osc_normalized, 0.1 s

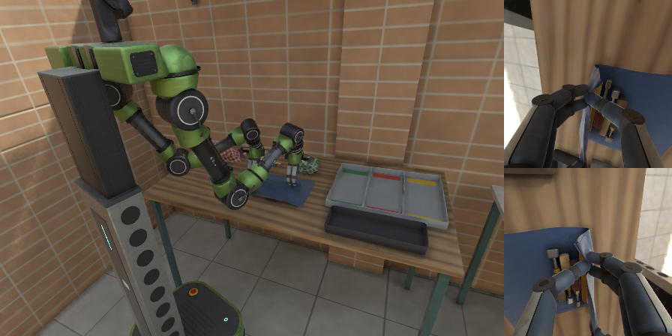R 523 -302 107, -26 -8 -96, -92 -26 28, 0, tips 0 -5 143, 12 6 145, -12 7 145. L 469 -122 108, -26 -8 -96, 93 26 -27, 0, tips 0 5 141, 12 -7 144, -12 -6 144. Base. Camera -375 -928 771, 63 62 -47, 66 -74 -8

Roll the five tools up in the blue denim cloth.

[0.000, 0.000, 0.000, 0.000, 0.000, 0.000, 1.00, 0.000, 0.000, 0.000, 0.000, 0.000, 0.000, 0.000, 0.000, 0.000, 0.000, 0.000, 0.000, 0.000, 0.000, 0.000, 1.00, 0.000, 0.000, 0.000, 0.000, 0.000, 0.000, 0.000, 0.000, 0.000, 0.000, 0.000, 0.000]
